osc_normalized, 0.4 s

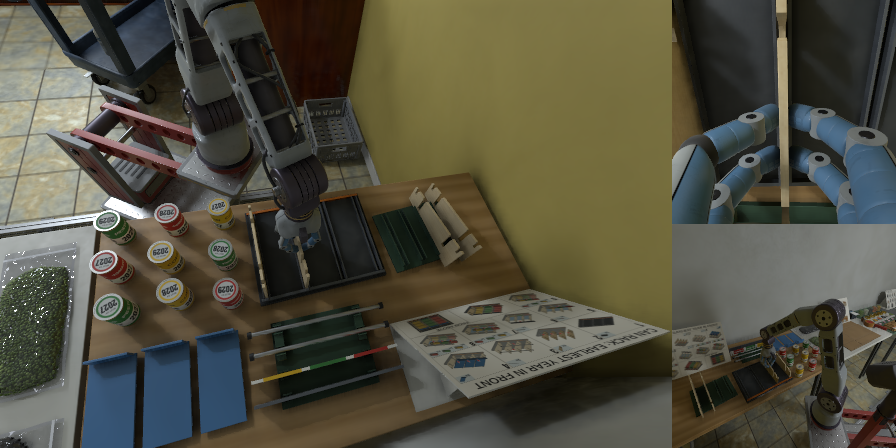R 677 -250 883, 0 0 -100, 80 60 0, 1, tips 19 -8 146, 18 9 146, -18 8 146, -18 -8 146. Base. Camera 791 -529 1561, -6 47 -88, 93 34 12

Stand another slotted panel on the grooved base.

[0.001, -0.003, 0.031, 0.000, 0.000, 0.000, 0.94, -0.005, -0.020, 0.004, 0.000, 0.020, -0.002, 0.000, 0.020, -0.002, 0.000, -0.014, 0.001, 0.000, 0.000, 0.000]
